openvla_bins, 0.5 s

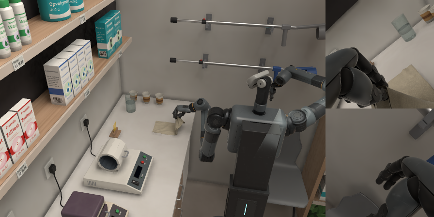R 727 -85 2109, 0 84 54, -6 -54 84, 60, tips 17 8 124, 27 85 124, 6 85 125, -13 40 67. L 101 60 2176, -38 74 56, 90 44 4, 0, tips 16 -38 124, 24 -53 126, 6 -52 125, -13 -41 60. Camera 2238, 0 -84 -54

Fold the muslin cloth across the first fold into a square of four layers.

128 128 128 128 128 128 160 128 128 128 128 128 128 128 128 128 128 128 128 68 130 143 114 164 66 0 128 128 128 128 128 128 128 128 128 128 128 128
